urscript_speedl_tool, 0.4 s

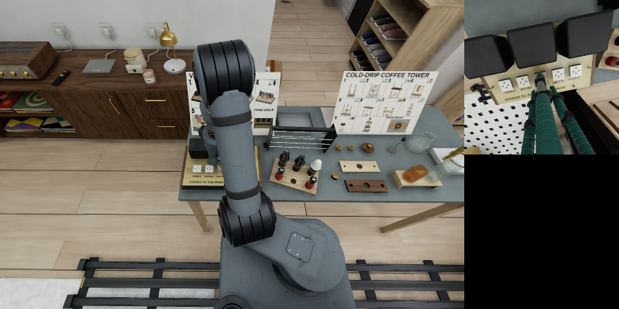R -46 708 408, 0 100 1, 85 0 52, 34. Base. Camera 830, 0 85 53, 100 0 0

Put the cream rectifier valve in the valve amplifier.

speedl(in_tool([0.000, 0.001, 0.004, 0.00, 0.00, 0.00]), a=5)
rq_move(198)
set_base([0.000, 0.000, 0.000])
